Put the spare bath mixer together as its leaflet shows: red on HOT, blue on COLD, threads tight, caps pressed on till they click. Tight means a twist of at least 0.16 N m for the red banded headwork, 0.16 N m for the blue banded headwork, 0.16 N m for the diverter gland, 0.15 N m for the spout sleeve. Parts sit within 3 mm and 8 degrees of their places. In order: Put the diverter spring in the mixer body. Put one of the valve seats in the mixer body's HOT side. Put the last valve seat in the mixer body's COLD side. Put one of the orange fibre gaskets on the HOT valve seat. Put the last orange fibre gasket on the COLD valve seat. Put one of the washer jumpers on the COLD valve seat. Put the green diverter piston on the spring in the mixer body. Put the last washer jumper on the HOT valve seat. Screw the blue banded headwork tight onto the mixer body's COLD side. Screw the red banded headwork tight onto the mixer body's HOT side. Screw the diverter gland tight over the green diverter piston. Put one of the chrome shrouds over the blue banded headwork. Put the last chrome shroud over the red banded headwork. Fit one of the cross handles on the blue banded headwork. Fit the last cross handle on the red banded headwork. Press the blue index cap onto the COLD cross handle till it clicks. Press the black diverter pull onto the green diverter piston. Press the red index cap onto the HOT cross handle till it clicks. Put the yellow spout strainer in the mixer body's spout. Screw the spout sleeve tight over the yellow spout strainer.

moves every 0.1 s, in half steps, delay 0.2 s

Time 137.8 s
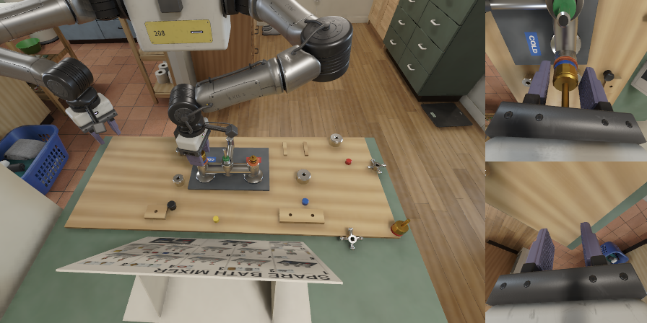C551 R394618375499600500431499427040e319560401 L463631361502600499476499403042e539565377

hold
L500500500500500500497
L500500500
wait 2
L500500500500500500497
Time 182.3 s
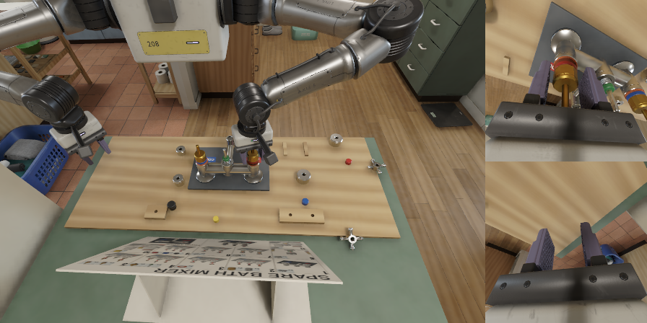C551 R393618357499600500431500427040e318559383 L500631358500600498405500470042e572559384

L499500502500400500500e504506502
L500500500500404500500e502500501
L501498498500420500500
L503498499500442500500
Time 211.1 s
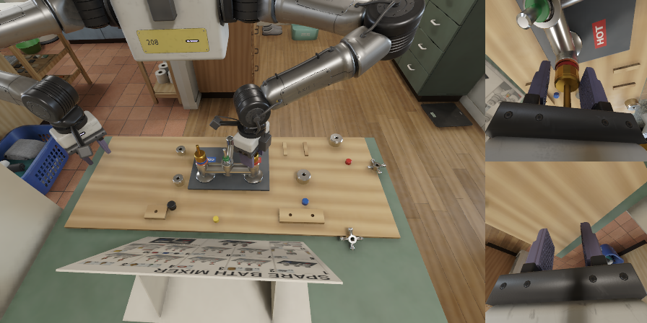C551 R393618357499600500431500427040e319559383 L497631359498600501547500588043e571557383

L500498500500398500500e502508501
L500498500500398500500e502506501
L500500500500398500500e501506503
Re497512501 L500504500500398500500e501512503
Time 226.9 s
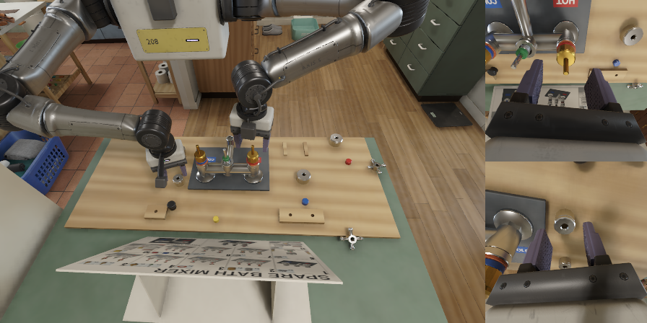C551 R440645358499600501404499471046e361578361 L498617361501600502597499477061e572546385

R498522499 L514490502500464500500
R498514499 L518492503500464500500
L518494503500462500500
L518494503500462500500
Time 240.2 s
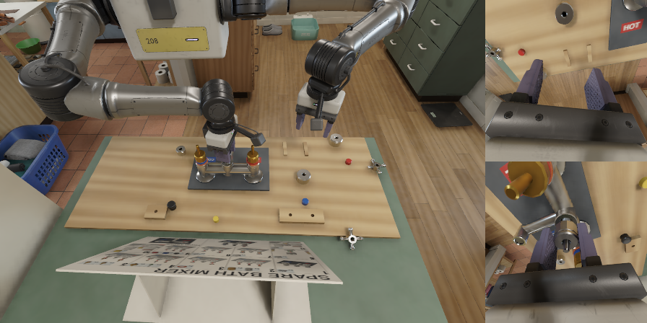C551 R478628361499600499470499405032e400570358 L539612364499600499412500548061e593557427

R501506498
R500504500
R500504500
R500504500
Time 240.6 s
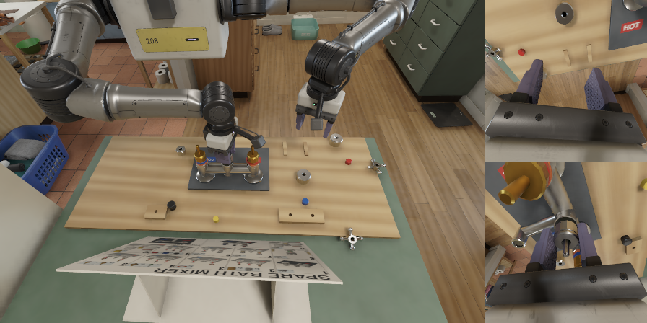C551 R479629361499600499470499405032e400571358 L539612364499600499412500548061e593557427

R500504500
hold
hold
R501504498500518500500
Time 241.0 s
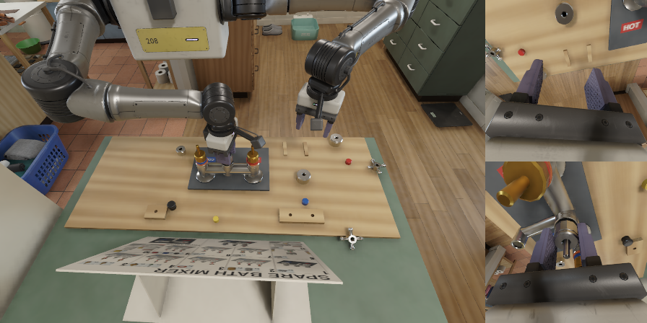C551 R479630361499600499470499405032e400571358 L539612364499600499412500548061e593557427

R501504498500542500500
R501504498500566500500
R501504498500584500500
R501504498500592500500
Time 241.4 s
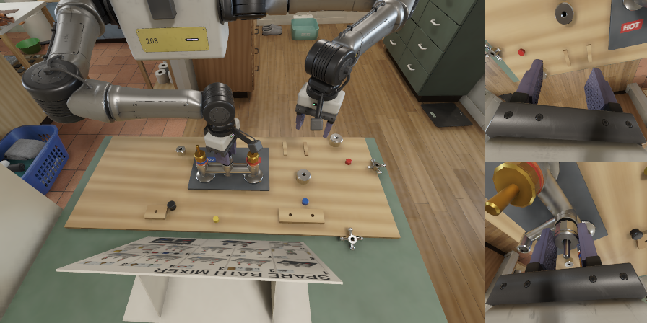C551 R479630361499600500451499413032e400571358 L539612364499600499412500548061e593557427

R501504498500594500500
R503504499500594500500
R503504499500594500500
R503504499500594500500
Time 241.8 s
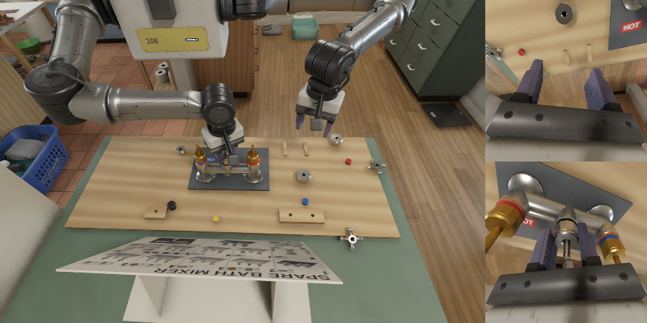C551 R480630362499600500407499462032e399573359 L539612364499600499412500548061e593557427

R503502499500594500500
R503502499500594500500
R502502501500594500500
R502502501500594500500
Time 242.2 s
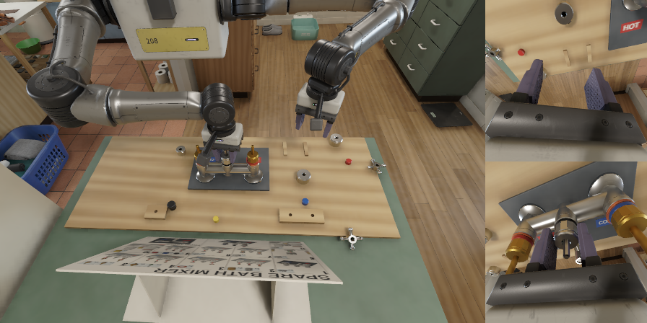C551 R481630362499600501405499530032e399575359 L539612364499600499412500548061e593557427

R502502501500594500500
R502502501500592500500
R503502499500592500500
R503502499500594500500
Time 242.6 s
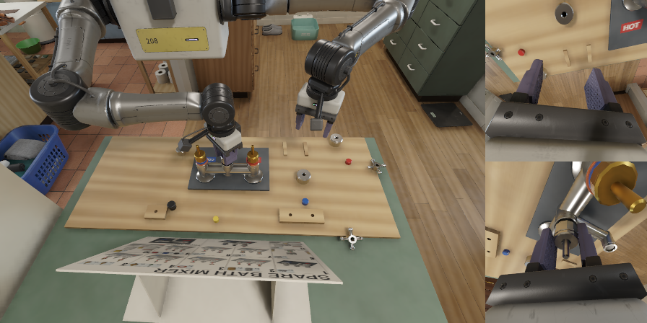C551 R482630361500600501446499584032e399578359 L539612364499600499412500548061e593557427

R503502499500594500500
R503502499500594500500
R503502499500594500500
R503502499500594500500
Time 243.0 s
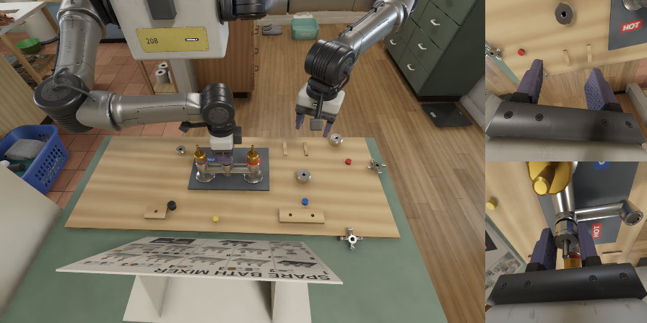C551 R482630360500600501512499599032e399580360 L539612364499600499412500548061e593557427

R503502499500594500500
R503502499500594500500e500526506
R501502498500594500500e500528506
R501502498500594500500e500524506
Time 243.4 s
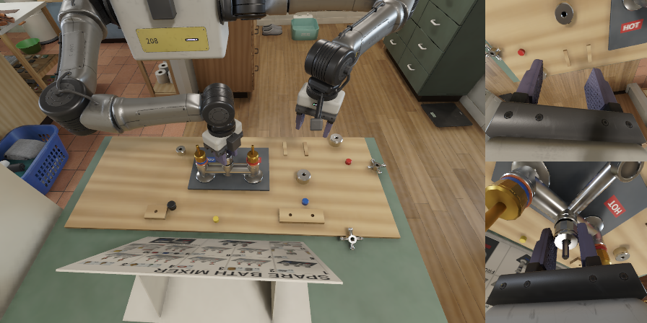C551 R481630359501600501573499569032e399584361 L539612364499600499412500548061e593557427

R501502498500594500500e501522507
R501502498500594500500e502524510
R501502498500594500500
R503502499500594500500
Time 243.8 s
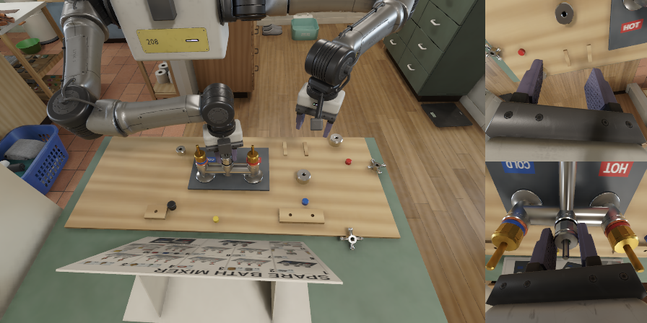C551 R480630358501600500600499507032e399589362 L539612364499600499412500548061e593558427

R503502499500594500500
R503502499500594500500
R503502499500590500500
R503502499500574500500
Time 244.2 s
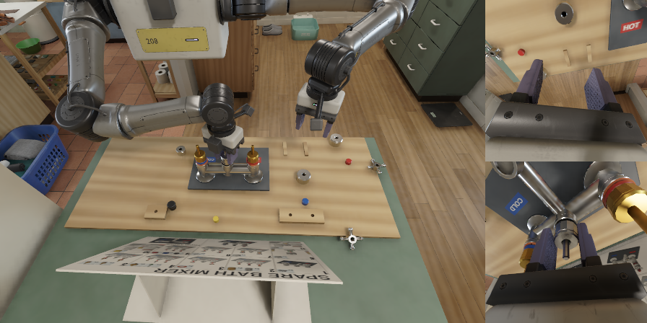C551 R479630359501600499581499441032e399594364 L539612364499600499412500548061e593557427

R503502499500554500500
R503502499500530500500
hold
hold
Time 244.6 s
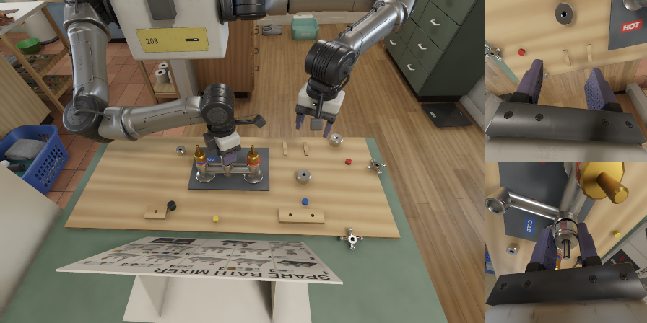C551 R478630359500600499544499410032e400598366 L539612364499600499412500548061e593557427

R502502501500500500514
R502502501500500500512
hold
hold
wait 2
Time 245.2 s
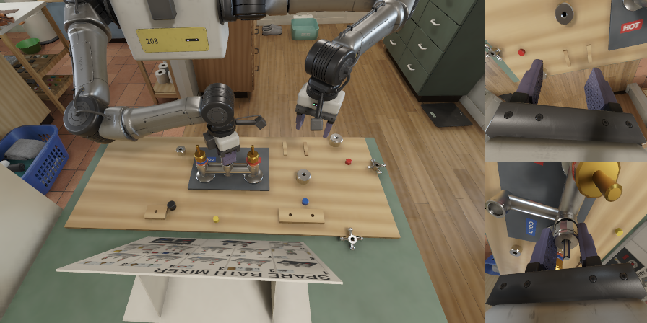C551 R478630359500600499542499409034e400598366 L539612364499600499412500548061e593557427

hold
hold
R501498498500496500500
R501498498500478500500
R500500500500456500500
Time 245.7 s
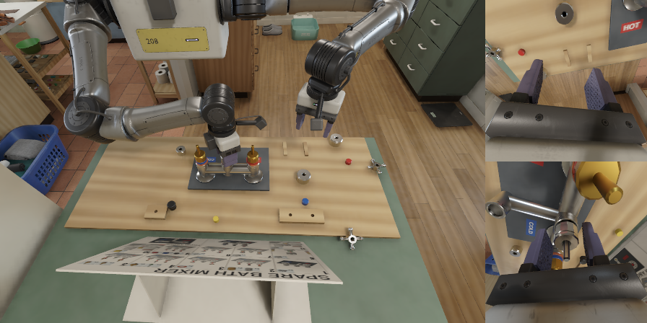C551 R479630359500600499542499409044e400598366 L539612364499600499412500548061e593557427

R498500499500432500500
R498500499500412500500
R500500500500402500500
R500500500500400500500
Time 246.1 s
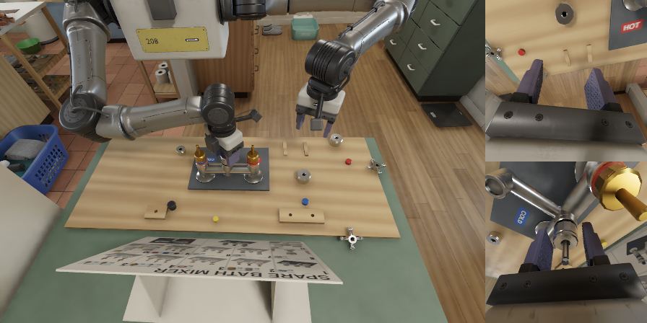C551 R479630359500600499574499433044e400596365 L539612364499600499412500548061e593557427

R500500500500400500500
R500500500500400500500
R499500502500400500500
R500498500500400500500
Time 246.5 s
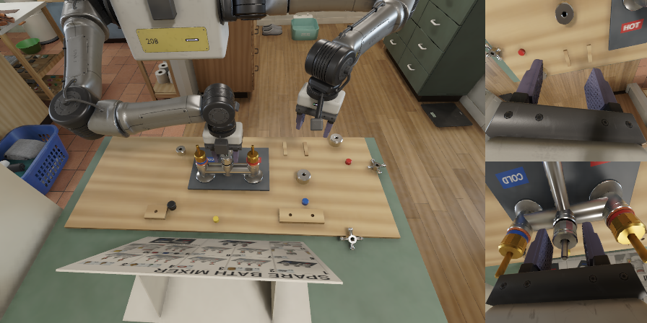C551 R480630358501600500600499501044e399590362 L539612364499600499412500548061e593557427

R500500500500400500500
R500500500500400500500e500488496
R500500500500402500500
R500500500500400500500
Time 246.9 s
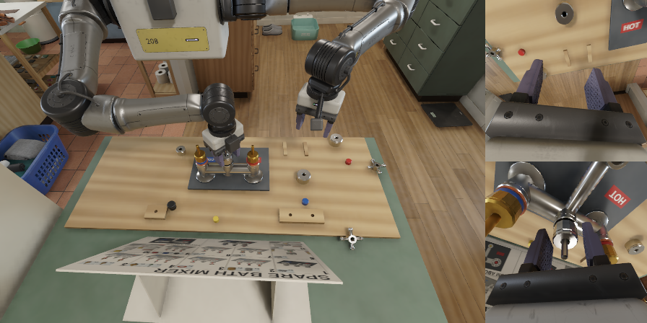C551 R482630358501600500572499569044e399584361 L539612364499600499412500548061e593557427

R500500500500400500500
R500500500500400500500
R500500500500400500500
R500500500502400501500
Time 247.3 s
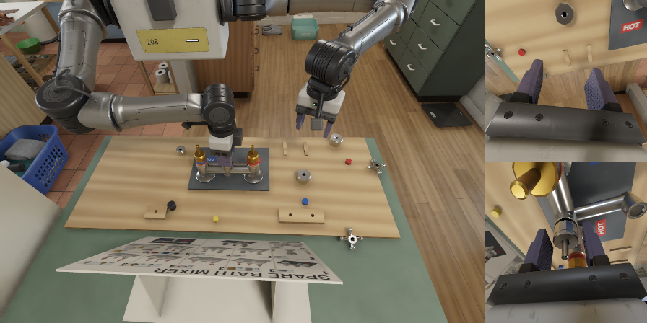C551 R482630360500600500506500600044e399581360 L539612364499600499412500548061e593558427

R500500500500400500500
R500498500500400500500
R500500500500400500500
R501500498500402500500
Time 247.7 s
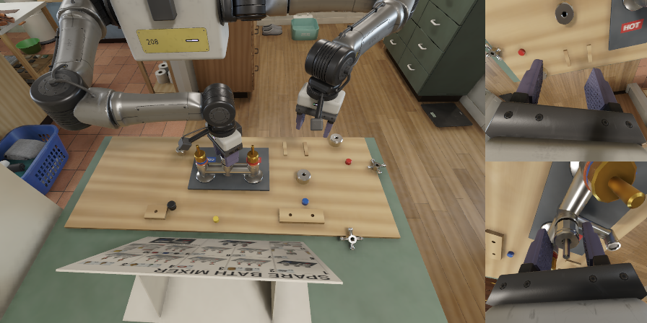C551 R482630361500600500436500577044e399578359 L539612364499600499412500548061e593558427

R500500500500402500500
R500500500500400500500
R500500500500400500500
R500500500500400500500
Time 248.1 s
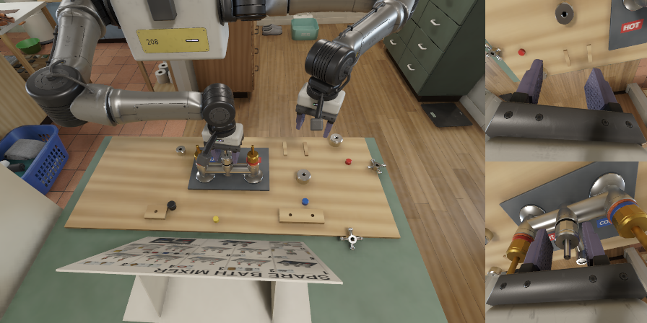C551 R481630362499600500401499513044e399575359 L539612364499600499412500548061e593558427

R500500500500400500500
R499500502500404500500
R499500502500420500500
R500500500500442500500
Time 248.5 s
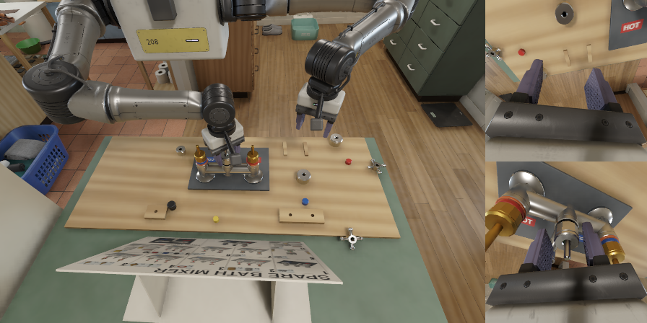C551 R479630362500600500418499442044e400572358 L539612364499600499412500548061e593558427

R501500498500470500500
hold
hold
hold
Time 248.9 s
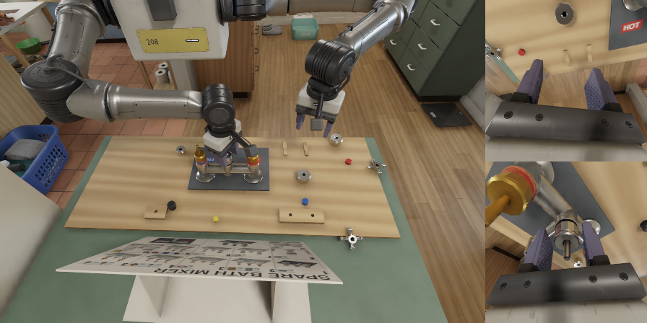C551 R479630361500600500444500417044e400571358 L539612364499600499412500548061e593558427

R500500500500500500496
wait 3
R500500500500500500496
hold
R500500500500500500496
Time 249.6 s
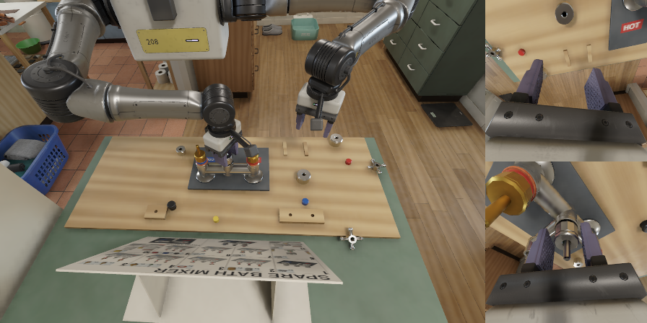C551 R479630361500600500444500417040e400571358 L539612364499600499412500548061e593558427

hold
R500500500500500500496
hold
hold
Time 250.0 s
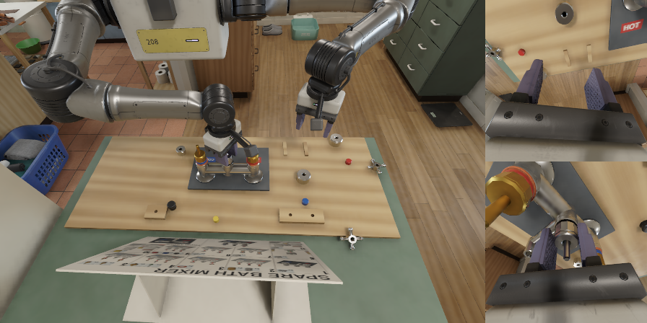C551 R479630361500600500444500417032e400571358 L539612364499600499412500548061e593558427

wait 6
R500502500500504500500
R502502501500520500500
R502502501500542500500
R502502501500570500500
R500502500500590500500
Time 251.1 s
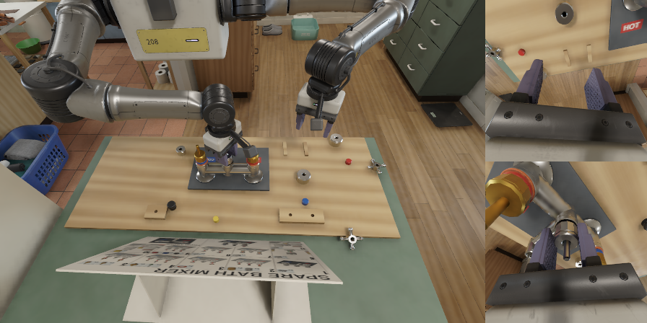C551 R479630361500600500439499421032e400571358 L539612364499600499412500548061e593558427

R502500501500598500500e497518503
R502500501500600500500
R502500501500600500500
R502500501500600500500 L502500501
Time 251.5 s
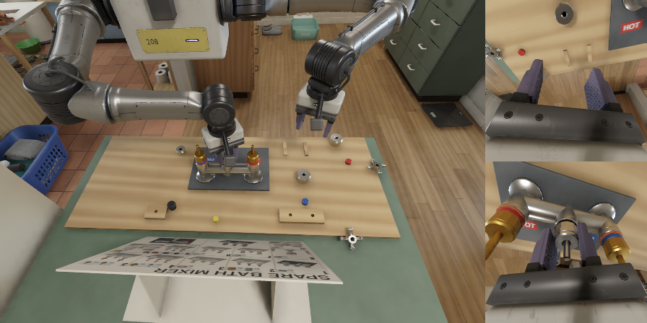C551 R480630362499600500404499470032e399573359 L539612364499600499412500548061e593557427

R502500501500600500500
R502500501500600500500
R502500501501600498500
R504500502501600498500
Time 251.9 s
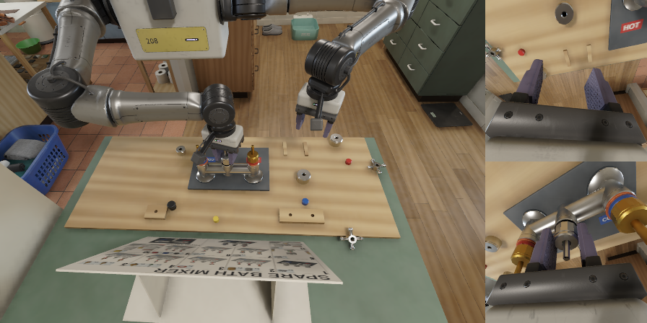C551 R481630361499600500410499544032e399576359 L539612364499600499412500548061e593557427

R504500500500598500500
R504500500500600500500
R504500500500600500500
R504500500501600498500
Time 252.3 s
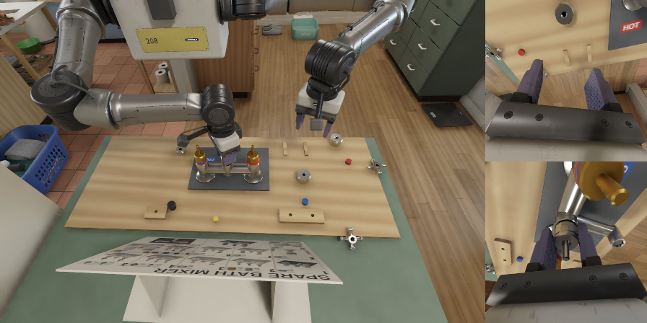C551 R482630360500600501463499593032e399579360 L539612364499600499412500548061e593557427

R504500500501600498500
R504500500500600500500
R504500500498600499500
R504500500498600499500
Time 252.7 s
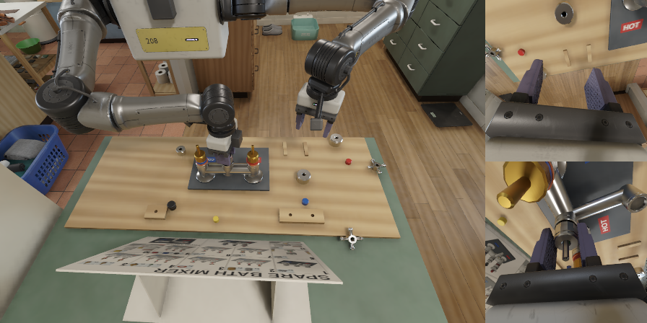C551 R482630359500600501537499593032e399582360 L539612364499600499412500548061e593557427

R504498500501600498500e501528507
R503498499501600498500
R503498497498600499500
R503498497498600499500
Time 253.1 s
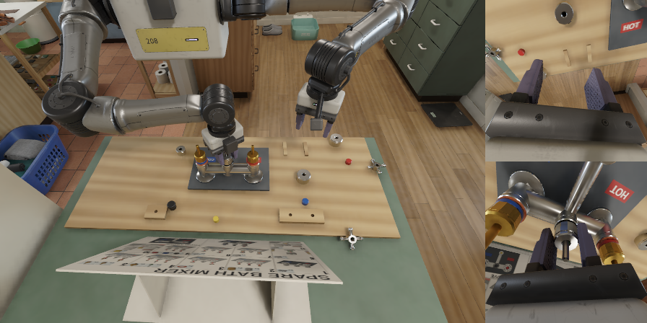C551 R481630358501600500590499543032e399587361 L539612364499600499412500548061e593557427

R503498497500600500500
R503498497500598500500
R502498496500600500500
R502498496500598500500
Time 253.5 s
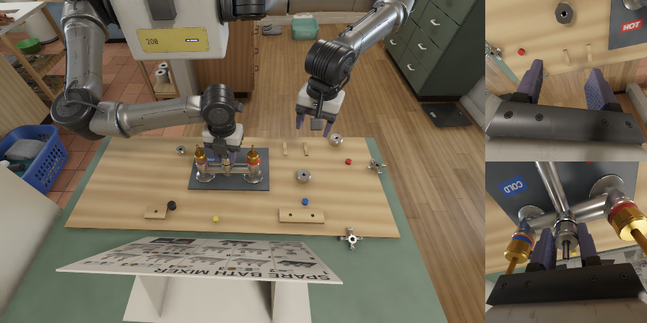C551 R479630358500600500596500470032e399592363 L539612364499600499412500548061e593558427

R502498496498578499500
R502498496498556499500
R501498498500530500500
R501498498500510500500
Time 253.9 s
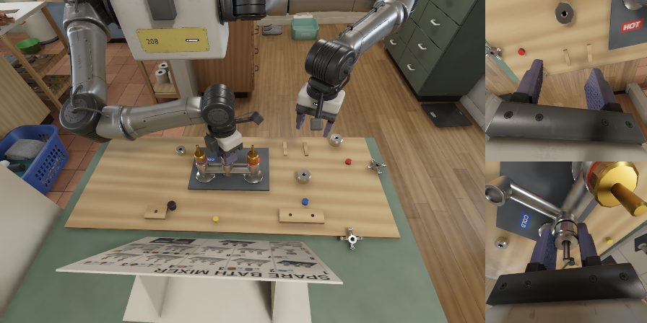C551 R479631359500600499555499417032e400596365 L539612365499600499412500548061e593558427

hold
hold
R501498498500500500515
R501498498500500500512
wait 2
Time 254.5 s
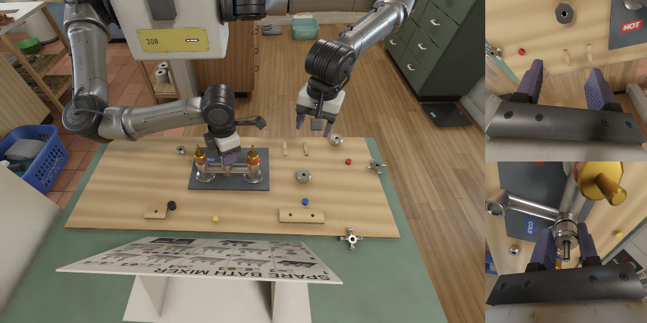C551 R479631359500600499543499410032e400597366 L539612364499600499412500548061e593558427

hold
hold
hold
hold
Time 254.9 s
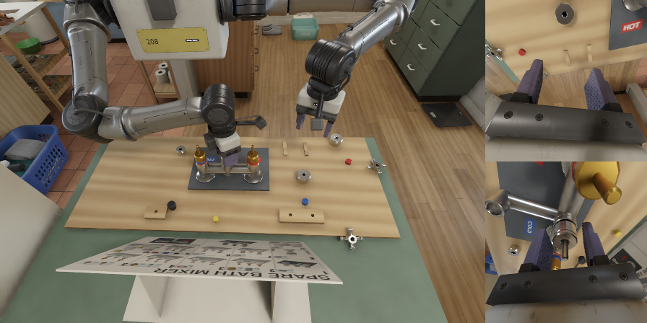C551 R479630359500600499543499410044e400597366 L539612364499600499412500548061e593558427

R498500499500488500500
R497500501500468500500
R499500502500444500500
R500500500500420500500
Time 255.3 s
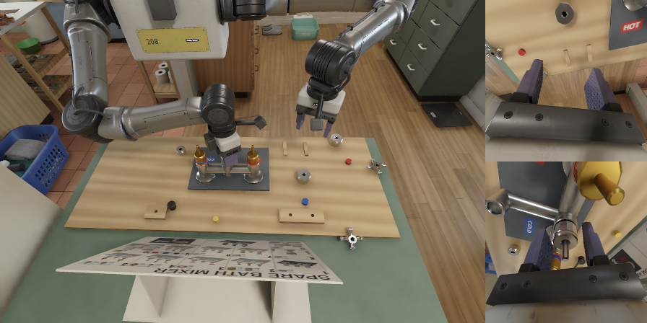C551 R479630359500600499546499411044e400597365 L539612364499600499412500548061e593558427

R501500498500406500500
R500500500500402500500
R500500500501402498500
R500498500501400498500e496482494
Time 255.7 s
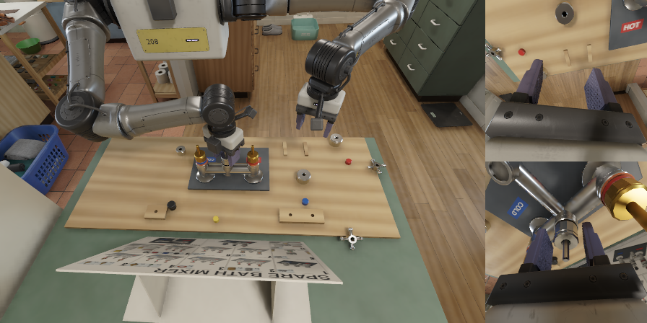C551 R479630358500600499586499449044e399593363 L539612364499600499412500548061e593558427

R498500499500400500500e498484495
R500500500500400500500
R500500500500402500500
R500500500498402499500
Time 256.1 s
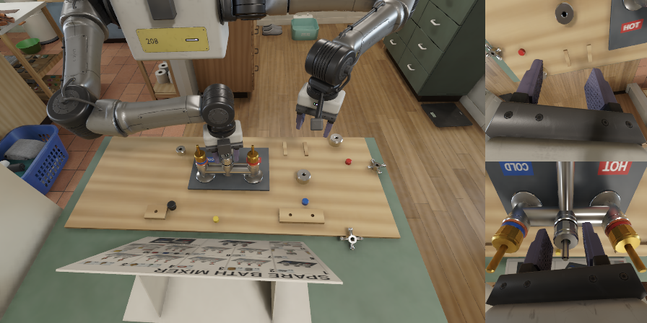C551 R480630358501600500598499521044e399588362 L539612364499600499412500548061e593557427

R500500500500400500500
R500500500500400500500
R500498500500400500500
R500500500500402500500
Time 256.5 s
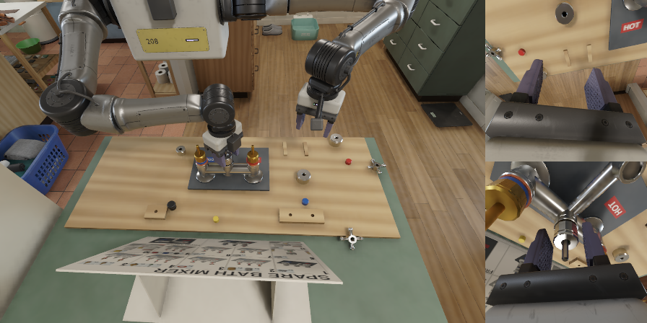C551 R482631359501600500558499582044e399583360 L539612364499600499412500548061e593558427

R500500500500402500500
R500500500500400500500
R500500500500400500500
R500498500500400500500
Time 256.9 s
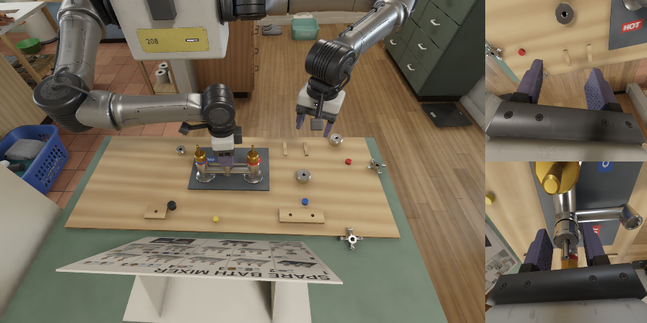C551 R482630360500600501487499599044e399579360 L539612364499600499412500548061e593558427

R500500500500400500500
R500500500500400500500
R500500500500402500500
R500500500500400500500
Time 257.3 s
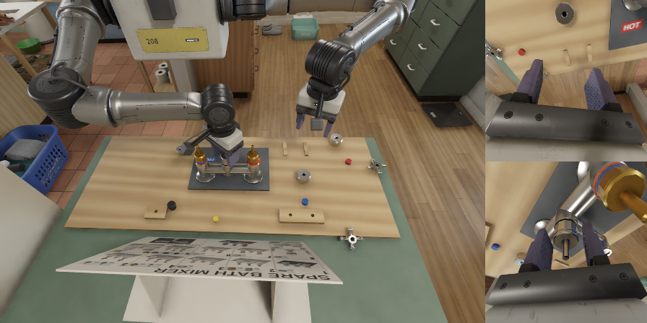C551 R482630361500600500423500563044e399576359 L539612364499600499412500548061e593558427

R500500500500400500500e503496499
R500498500500400500500
R500500500500402500500
R500500500500402500500
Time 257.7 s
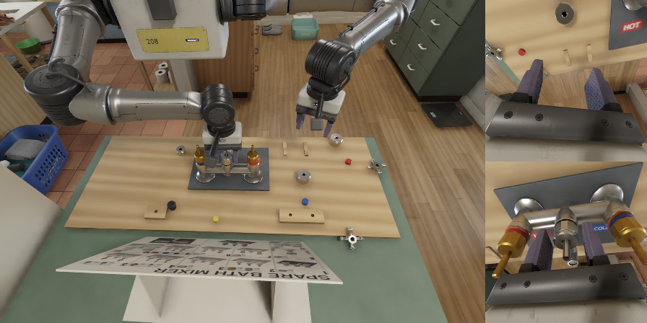C551 R480630362500600500400500494044e399574359 L539612364499600499412500548061e593558427

R500502500500412500500
R500500500499430502500
R500500500499456502500
R502500501500482500500
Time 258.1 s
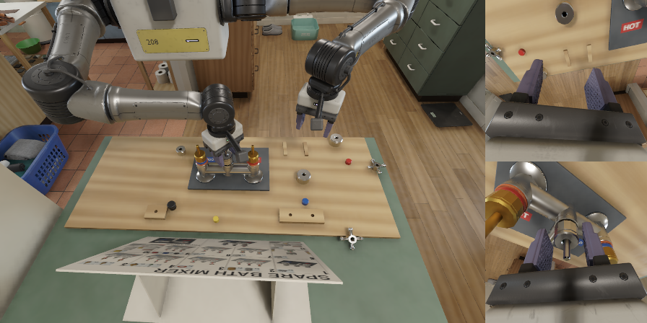C551 R479630362500600500428500430044e399572358 L539612364499600499412500548061e593558427

R500500500
hold
hold
R500500500500500500496
hold
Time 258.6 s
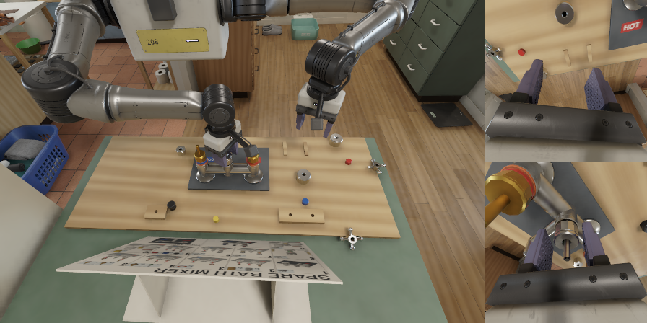C551 R479630361499600499444499417044e400571358 L539612364499600499412500548061e593558427

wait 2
R500500500500500500496
R500500500500500500496
R500500500500500500496
R500500500500500500496
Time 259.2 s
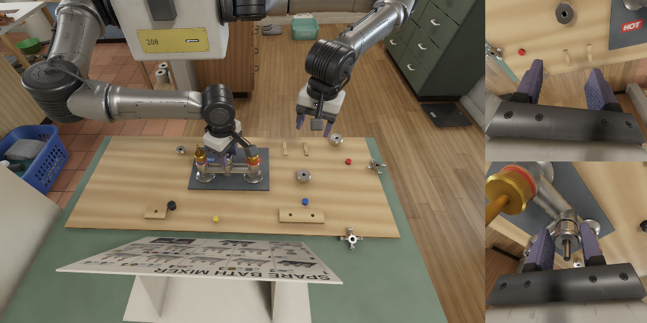C551 R479630361499600499444499417036e400571358 L539612364499600499412500548061e593558427

R500500500500500500496
R502500501500500500496
hold
hold
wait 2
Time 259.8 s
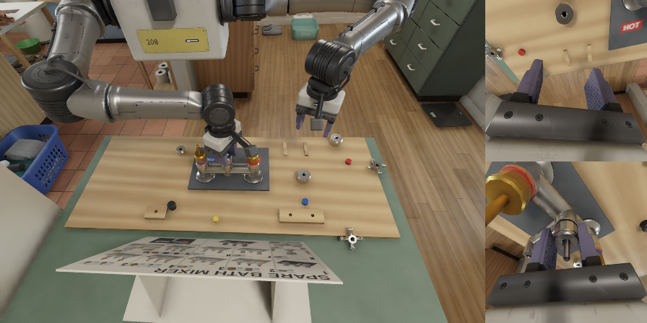C551 R479631361499600499444499417032e400571358 L539612364499600499412500548061e593558427

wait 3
R502502501500504500500
R502502501500520500500
R502502501500542500500
R502502501500570500500
R502502501500590500500
R503502499500598500500
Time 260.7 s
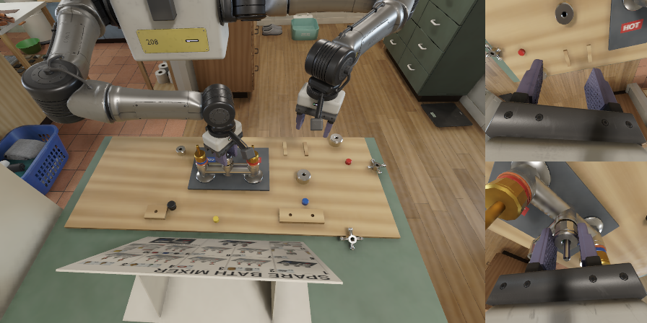C551 R479631361499600499432499427032e400572358 L539612364499600499412500548061e593558427

R503502499500600500500
R503502499500602500500
R503502499500602500500
R503502499500602500500e497520503
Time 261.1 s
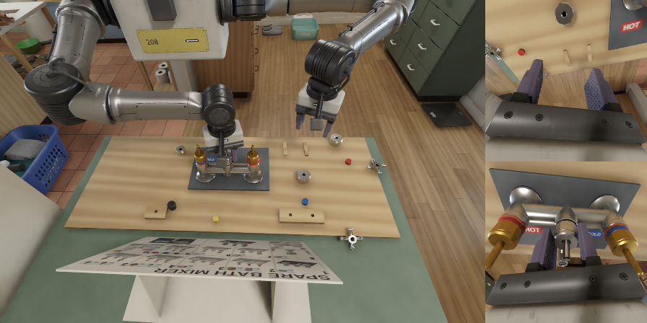C551 R480631362499600500401499488032e400573359 L539612364499600499412500548061e593558427

R501500498500600500500
R503500499500600500500
R503500499500602500500
R503500499500602500500
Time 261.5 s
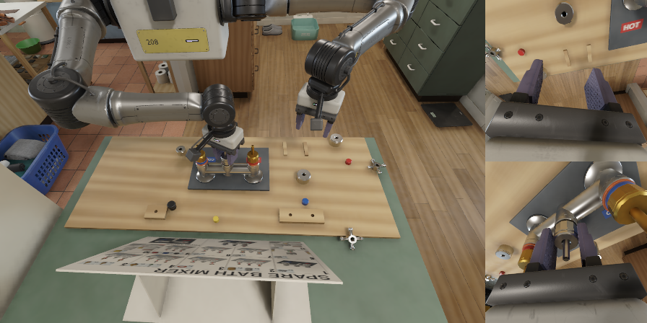C551 R481631361499600501419499559032e399577359 L539612364499600499412500548061e593558427

R503500499500600500500
R503500499500600500500
R502500501500600500500
R502500501500600500500
